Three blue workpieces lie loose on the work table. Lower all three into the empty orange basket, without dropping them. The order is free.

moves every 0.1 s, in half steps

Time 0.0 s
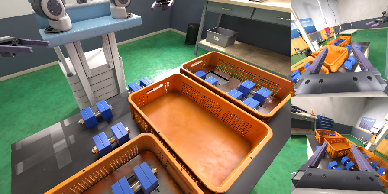C543 R409547366600508494496483402080e356472385 L523540458474507404404511527080e517466509

L500500500500500500466
L495510481508504497500
L485526451520508493500
L474542420531512487500
L467554400540514482500
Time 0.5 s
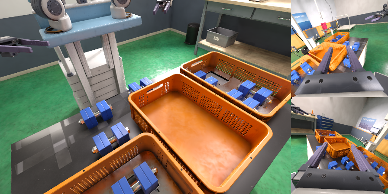C543 R409547366600508494496483402080e356472385 L520544450470519406406512532046e516464504

L464558388543516479500
L460560382542516476500
L457560377541514474500
L455560376540512471500
L454560375538512470500
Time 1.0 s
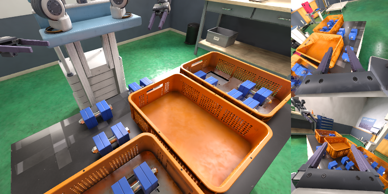C543 R409547366600508494496483402080e356472385 L512557425467550420413516546046e508457483

L451560376536510469500
L448560379533510468500
L442560382531510465500
L436560386528508462500
L434562387527508461500
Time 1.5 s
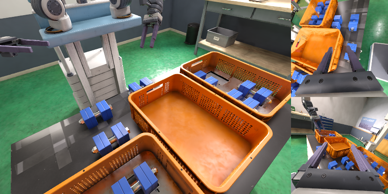C543 R409547366600508494496483402080e356472385 L501569401476573436421524557046e496455463

L430562390526508463500
L430562390525510465500
L431562388525508465500
L433562389524508467500
L439558395524506467500
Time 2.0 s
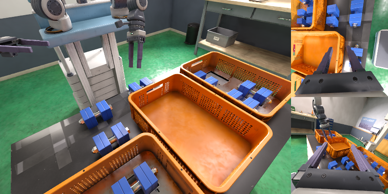C543 R409547366600508494496483402080e356472385 L488582378492588452432531567046e483460443

L448550405519502469500
L459538425513500473500
L472526446506498479500
L482516458500498483500
L486512464497498486500
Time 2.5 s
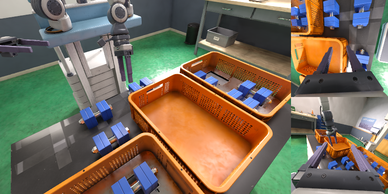C543 R409547366600508494496483402080e356472385 L481589365507591460438536569046e473468430

L488510467496498488500
L487512469495498487500
L477522450492500484500
L463536420488500476500
L451548393484500470500
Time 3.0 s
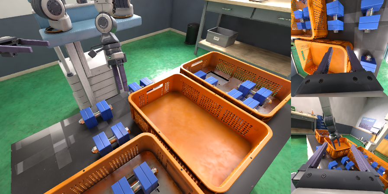C543 R409547366600508494496483402080e356472385 L476594355519588456442546567046e467475424

L442554382482502469500
L439556378484502470500
L439556378486500471500
L445552391491500475500
L455546410492498482500
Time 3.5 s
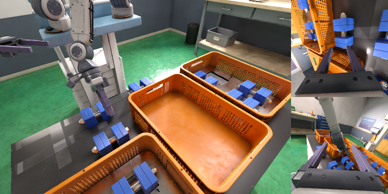C543 R409548366600508494496483402080e356472385 L465605331536578448454563562046e453498412

L467532437496500490500
L480520459496500494500
L488510478
hold
L497502497500500500500
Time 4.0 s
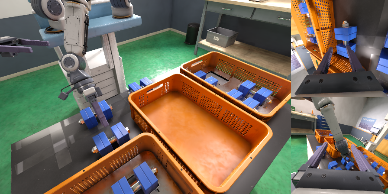C543 R409547366600508494496483402080e356472385 L461609324539575447456566561046e449509409

hold
hold
hold
L503526497
L507552494500502500500
L509576493
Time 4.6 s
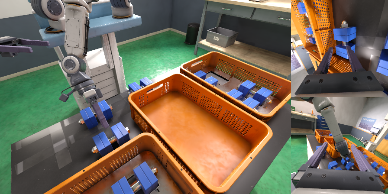C543 R409547366600508494496483402080e356472385 L461612324538575447456566561046e449512408

L509582489
L511574483
L515560478
L515544478
L515532480
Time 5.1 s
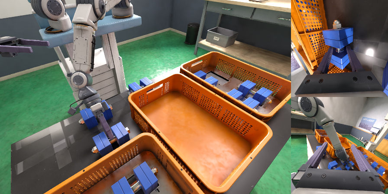C543 R409547366600508494496483402080e356472385 L464626320538576447456566562046e451527406

L510522485
L509516489
hold
hold
hold
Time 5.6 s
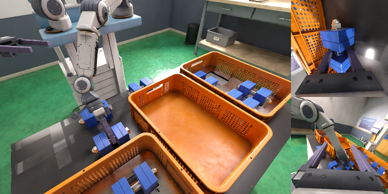C543 R409547366600508494496483402080e356472385 L466630318538576447456566562046e452532406

L500500500500500500460
L500500500500500500460
L500500500500500500460
hold
L500496500
L500470500
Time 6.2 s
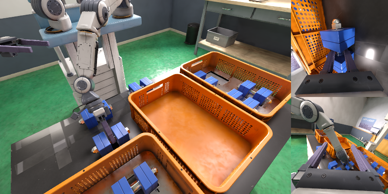C543 R409547366600508494496483402080e356472385 L466630318538575446456566561027e452532406

L504440500
L512404498
L520384499
L530382501
L532390502
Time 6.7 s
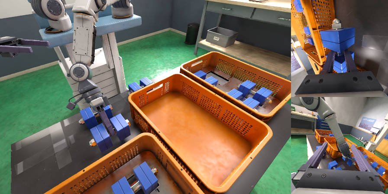C543 R409547366600508494496483402080e356472385 L468613318538576447456565562027e454516406

L525422502
L514456502
hold
hold
hold
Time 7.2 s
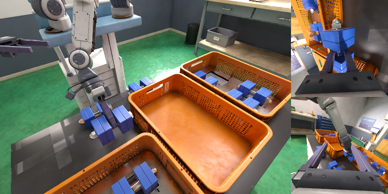C543 R409548366600508494496483402080e356472385 L472604319538576447456565562027e456508408

hold
L522466500498500499500
L547440502
L581424503
L605434506500500500500
L624456507502500501500
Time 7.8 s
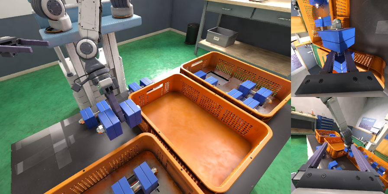C543 R409547366600508494496483402080e356472385 L482595319538575446457566562027e462500409

L633474507
L637488508
L638492506
L640494507
L640496507
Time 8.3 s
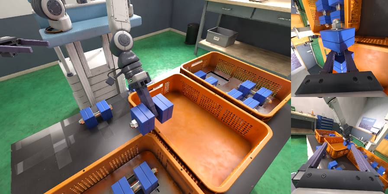C543 R409548366600508494496483402080e356472385 L510592320537576447456565562027e478497411

L640504507
L638510506
L633526507
L630540505
L619558505496500498500
